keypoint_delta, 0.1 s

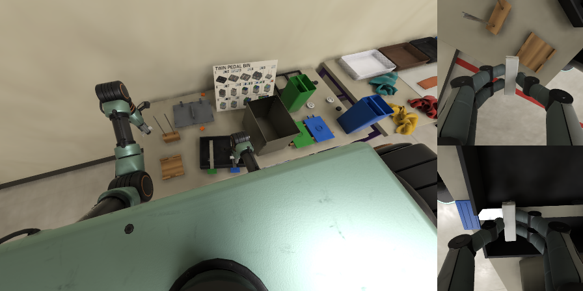R 97 821 300, 0 100 0, -6 0 100, 11, tips 0 -15 145, 12 13 146, -12 13 146. L -343 596 353, 0 100 0, 72 0 -69, 11, tips 0 15 145, 12 -13 146, -12 -13 146. Base. Camera 884, 0 91 42, 100 0 0

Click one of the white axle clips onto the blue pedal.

R501503501497500510498500489t500521490i500482492m500482492 L500500500492500507508500492t500479490i500519491m500517492 B500500500
